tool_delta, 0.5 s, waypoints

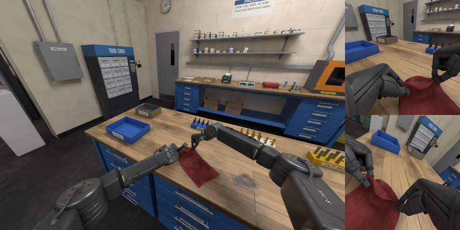R 129 504 543, -18 98 -10, -48 0 88, 0, tips 14 31 105, 14 43 105, 5 38 52, -8 35 47, -18 35 43. L 44 505 498, 56 78 29, 47 0 -88, 0, tips 14 -33 106, 14 -45 106, 5 -38 53, -8 -35 48, -18 -34 43. Camera 1431, 0 46 89, 100 0 0

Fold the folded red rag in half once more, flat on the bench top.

R507448467493501499500t501522491i504479490m500500500r500500499l500500500 L523555474504500506500t501476490i504522490m500500500r500499499l500499499
